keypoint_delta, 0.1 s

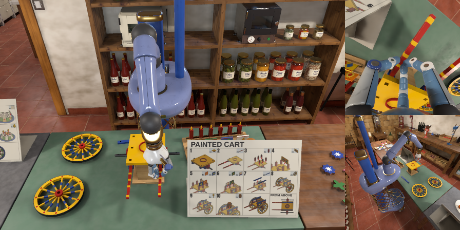R -69 800 693, 6 100 -1, -100 6 -2, 5, tips 0 -14 146, 5 7 143, -5 7 144. Base. Camera 937, -1 60 80, 100 2 0

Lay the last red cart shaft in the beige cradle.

R500500500518499501481501500t500527483i475482477m525482476 B500500500
